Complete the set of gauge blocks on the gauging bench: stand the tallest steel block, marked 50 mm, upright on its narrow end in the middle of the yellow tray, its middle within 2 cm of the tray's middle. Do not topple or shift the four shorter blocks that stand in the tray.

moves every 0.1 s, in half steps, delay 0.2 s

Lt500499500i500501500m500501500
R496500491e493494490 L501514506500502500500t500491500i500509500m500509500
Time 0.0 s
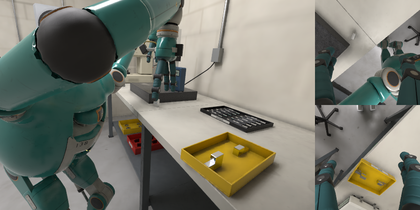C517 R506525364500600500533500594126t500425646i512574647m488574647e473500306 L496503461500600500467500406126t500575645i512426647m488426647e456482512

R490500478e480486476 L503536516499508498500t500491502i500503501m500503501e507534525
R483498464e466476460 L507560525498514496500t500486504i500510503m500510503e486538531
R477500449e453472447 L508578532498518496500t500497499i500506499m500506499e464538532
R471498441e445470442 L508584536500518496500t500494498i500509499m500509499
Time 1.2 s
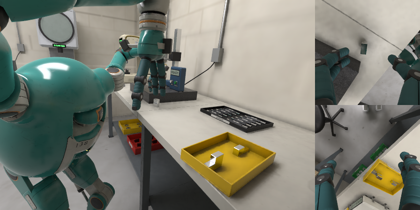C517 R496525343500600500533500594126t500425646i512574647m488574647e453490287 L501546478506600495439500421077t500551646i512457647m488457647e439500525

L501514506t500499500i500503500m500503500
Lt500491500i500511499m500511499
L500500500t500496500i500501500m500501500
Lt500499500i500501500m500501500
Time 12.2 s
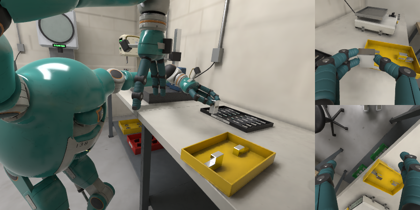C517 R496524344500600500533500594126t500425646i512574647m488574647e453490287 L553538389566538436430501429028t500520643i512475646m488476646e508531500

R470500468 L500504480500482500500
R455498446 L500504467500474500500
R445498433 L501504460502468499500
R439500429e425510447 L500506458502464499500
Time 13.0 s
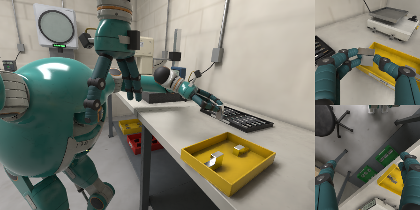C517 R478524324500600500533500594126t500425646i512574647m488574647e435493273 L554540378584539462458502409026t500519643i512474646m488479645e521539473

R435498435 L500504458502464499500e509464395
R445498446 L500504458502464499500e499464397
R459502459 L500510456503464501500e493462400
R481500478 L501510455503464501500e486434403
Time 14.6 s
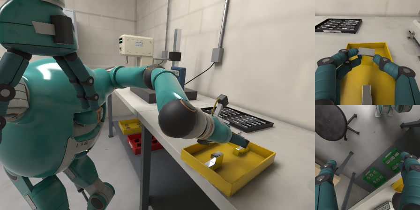C517 R461525305500600500533500594126t500425646i512574647m488574647e408499264 L555550348576538552554507416026t500519643i512474646m488479645e499518391

hold
L498518501495500509500e503496503
L496538502489500518500
L498544501490500518500e507504506
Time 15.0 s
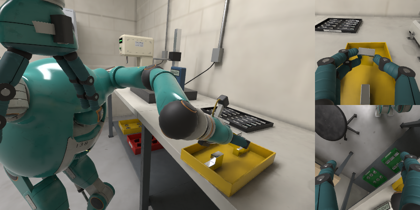C517 R461524306500600500533500594126t500425646i512574647m488574647e408499264 L555551347576538552554507416026t500519643i512474646m488479645e498519390

L500540500492500512500
L499530498
L499522498
L499508498
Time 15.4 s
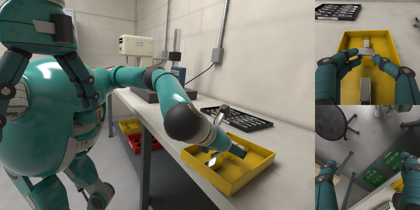C517 R461524306500600500533500594126t500425646i512574647m488574647e408499264 L555560347571550549553507416026t500519643i512474646m488479645e499519391

L500504500
hold
hold
Lt500480492i500522492m500516494
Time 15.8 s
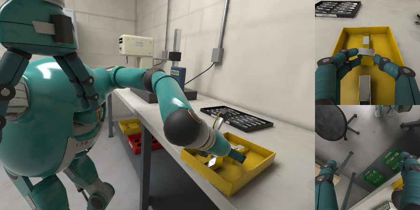C517 R461524306500600500533500594126t500425646i512574647m488574647e408499264 L555562347571550549553507416026t500519643i512474646m488479645e499521391

Lt500493498i500508498m500506498
Lt500501500i500499500m500499500
L500498500
L500488500t500501500i500499500m500498500
L498472501t500499500i500501500m500499500
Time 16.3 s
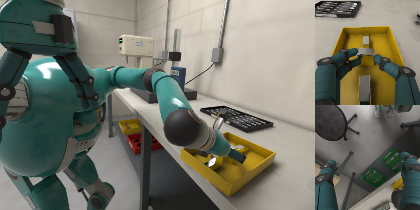C517 R461524306500600500533500594126t500425646i512574647m488574647e408499264 L555562347571550549553507416028t500521644i512473647m488479645e499521391

L495446504t500505500i500496500m500493500
Re500502500 L491424509t500507501i500497500e493434508
L478412519t500516501i500488500m500486501e490406518
L465412529t500521501i500482500m500480501e487394530
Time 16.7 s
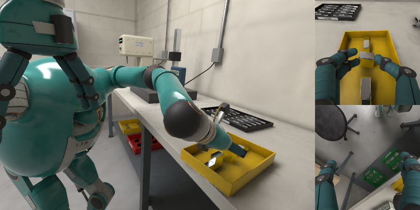C517 R461524306500600500533500594126t500425646i512574647m488574647e408499264 L554556347571550549553507416032t500523644i512471647m488476645e499517391

L459426536t500526501i500476500m500475501e487402534
L462444537t500526501i500473500m500473500e484416532
L476472524t500529500i500473499m500477500
Lt500520500m500483500
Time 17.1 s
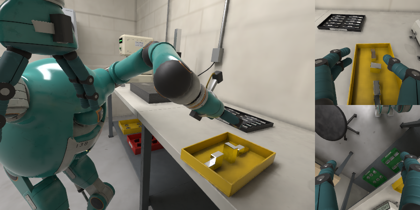C517 R461524306500600500533500594126t500425646i512574647m488574647e408499264 L549540352572549549553507415066t500541645i512457647m488460647e497496397

Lt500510500i500491499m500487499
Lt500504499
hold
hold
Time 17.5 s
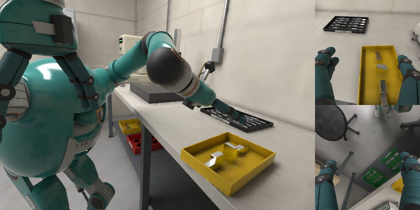C517 R461524306500600500533500594126t500425646i512574647m488574647e408499264 L545535356571550549553507416126t500573646i512427646m488429647e496490400

L500500500t500501500
hold
hold
hold
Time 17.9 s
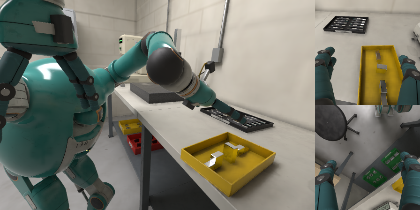C517 R461524306500600500533500594126t500425646i512574647m488574647e408499264 L545535356571550549553507416126t500575645i512426646m488426646e496490400

hold
hold
hold
hold
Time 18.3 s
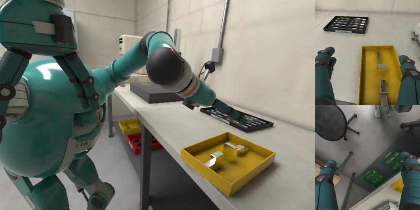C517 R461524306500600500533500594126t500425646i512574647m488574647e408499264 L545535356571550549553507416126t500575645i512426646m488426646e496490400

hold
hold
hold
hold
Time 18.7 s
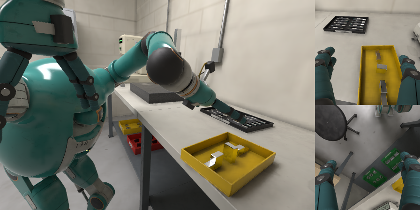C517 R461524306500600500533500594126t500425646i512574647m488574647e408499264 L545535356571550549553507416126t500575645i512426646m488426646e496490400

done
